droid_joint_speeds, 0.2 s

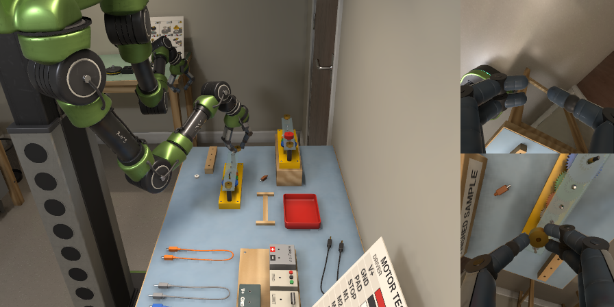R joints -58 20 98 -15 -80 -157, 397 232 140, -1 2 -100, -85 -53 0, 17, tips 0 -18 145, 12 17 146, -12 17 146. L joints 95 22 94 35 -95 127, 100 759 142, 0 0 -100, 85 53 0, 22, tips 0 20 130, 12 -19 130, -12 -19 131. Torso joints 596. Base. Camera 499 -1005 851, -9 85 -51, 100 7 -5

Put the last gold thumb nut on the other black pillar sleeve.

[-0.10, 0.13, -0.22, 0.11, 0.11, -0.13, 0.98, 0.000, 0.000, 0.000, 0.000, 0.000, 0.000, 0.000, 0.000, 0.000, 0.00, 0.00, 0.00, 0.00, 0.00, 0.00, 0.82, 0.000, 0.000, 0.000, 0.000, 0.000, 0.000, 0.000, 0.000, 0.000, 0.000, 0.000, 0.000, 0.00]
